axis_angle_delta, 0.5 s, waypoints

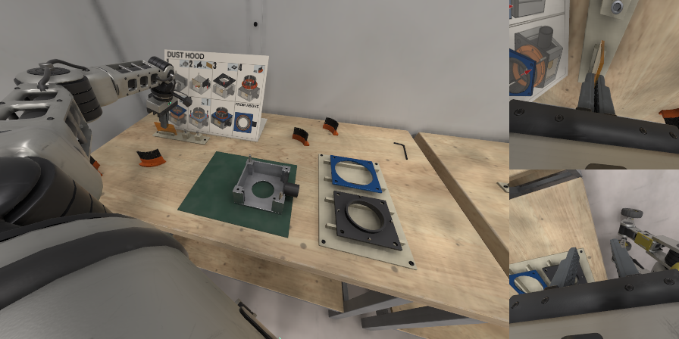R 361 -264 177, 0 0 -100, -94 -34 0, 48. L 394 690 50, -12 32 -94, -94 -35 0, 3. Base. Head 35 45. Camera 107 47 402, 58 41 -71, 58 -82 0

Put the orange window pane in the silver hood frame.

right position: 0.0 0.0 0.0
left position: -1.2 -8.7 4.0; rotation: -0.87 -0.44 -0.23 0.2; gripper: 0.0
base: 0.0 0.0 0.0
head: -0.1 0.0
